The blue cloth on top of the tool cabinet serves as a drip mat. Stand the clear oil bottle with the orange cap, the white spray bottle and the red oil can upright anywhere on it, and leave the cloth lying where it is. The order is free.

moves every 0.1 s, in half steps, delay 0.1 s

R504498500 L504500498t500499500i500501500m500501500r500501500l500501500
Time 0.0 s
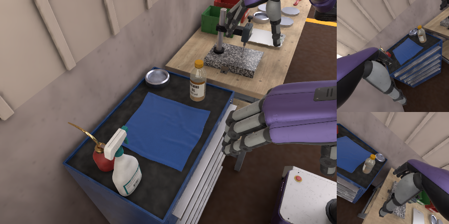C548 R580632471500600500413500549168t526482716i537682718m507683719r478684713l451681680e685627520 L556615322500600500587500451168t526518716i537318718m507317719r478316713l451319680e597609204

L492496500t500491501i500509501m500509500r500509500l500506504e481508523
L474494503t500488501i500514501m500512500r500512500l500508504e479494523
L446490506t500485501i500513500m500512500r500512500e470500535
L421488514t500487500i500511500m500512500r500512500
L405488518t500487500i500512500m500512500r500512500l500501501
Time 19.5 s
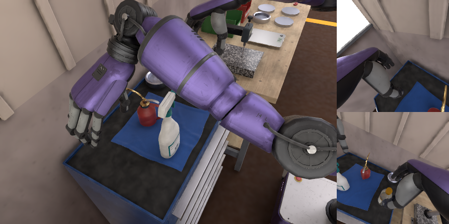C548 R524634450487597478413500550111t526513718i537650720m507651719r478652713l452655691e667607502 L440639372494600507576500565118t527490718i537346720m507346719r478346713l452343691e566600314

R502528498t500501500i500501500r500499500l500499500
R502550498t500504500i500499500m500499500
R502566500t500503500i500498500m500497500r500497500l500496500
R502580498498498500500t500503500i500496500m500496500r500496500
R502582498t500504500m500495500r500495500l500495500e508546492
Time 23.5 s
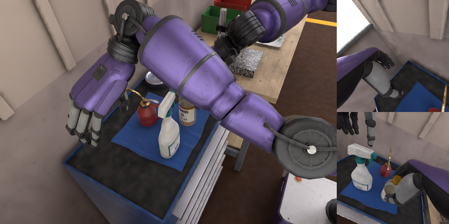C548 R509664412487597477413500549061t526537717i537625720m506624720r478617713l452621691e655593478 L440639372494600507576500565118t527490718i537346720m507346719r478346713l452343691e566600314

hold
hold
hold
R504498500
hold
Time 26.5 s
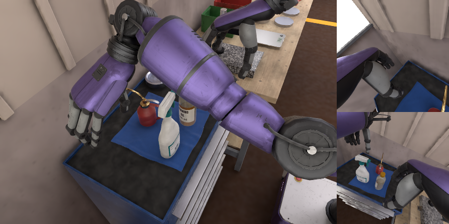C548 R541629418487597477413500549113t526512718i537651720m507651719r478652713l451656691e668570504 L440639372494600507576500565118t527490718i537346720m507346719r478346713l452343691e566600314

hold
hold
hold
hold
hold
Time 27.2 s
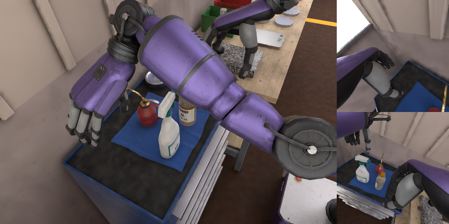C548 R541629418487597477413500549113t526512718i537651720m507651719r478652713l451656691e668570504 L440639372494600507576500565118t527490718i537346720m507346719r478346713l452343691e566600314

done
